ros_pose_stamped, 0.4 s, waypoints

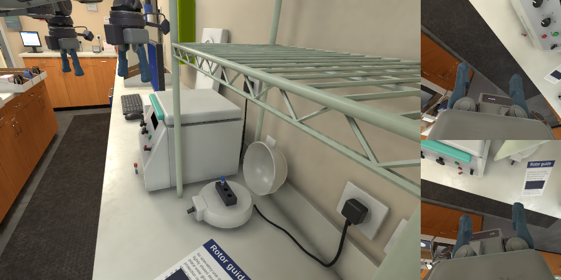R 390 -161 389, 0 0 -100, 0 -100 0, 72. L 392 164 356, 0 0 -100, 0 -100 0, 72. Base. Camera 94 -596 484, 72 52 -46, 60 -80 4
right_pose: {position: {x: 0.3897, y: -0.1605, z: 0.3891}, orientation: {x: 1.000, y: 0.000, z: -0.001, w: 0.001}}
right_gripper: {position: 0.0720}
left_pose: {position: {x: 0.3920, y: 0.1641, z: 0.3556}, orientation: {x: 1.000, y: 0.000, z: 0.001, w: 0.001}}
left_gripper: {position: 0.0720}
base: {forward: 0.0000, left: 0.0000, turn_left: 0.000}

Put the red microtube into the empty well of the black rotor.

right_pose: {position: {x: 0.3896, y: -0.1607, z: 0.3890}, orientation: {x: 1.000, y: 0.000, z: 0.000, w: 0.001}}
left_pose: {position: {x: 0.3918, y: 0.1639, z: 0.3555}, orientation: {x: 1.000, y: 0.000, z: 0.000, w: 0.000}}
base: {forward: 0.0067, left: -0.0035, turn_left: 0.052}
